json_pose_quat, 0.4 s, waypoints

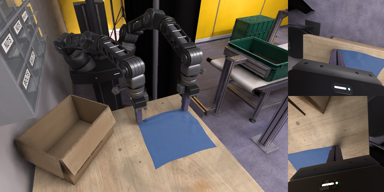R 646 40 17, 5 2 -100, -100 2 -5, 2. L 649 272 17, 1 0 -100, 100 -2 1, 2. Camera 1176 -117 592, -74 26 -62, 35 94 -3
{"right": {"position": [0.646, 0.040, 0.017], "rotation": [0.023, -0.699, 0.715, -0.011], "gripper": 0.002}, "left": {"position": [0.649, 0.272, 0.017], "rotation": [0.005, 0.714, 0.700, 0.005], "gripper": 0.002}}

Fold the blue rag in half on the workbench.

{"right": {"position": [0.643, 0.040, 0.037], "rotation": [0.030, -0.699, 0.715, -0.012], "gripper": 0.004}, "left": {"position": [0.646, 0.272, 0.037], "rotation": [0.001, 0.714, 0.700, 0.003], "gripper": 0.000}}
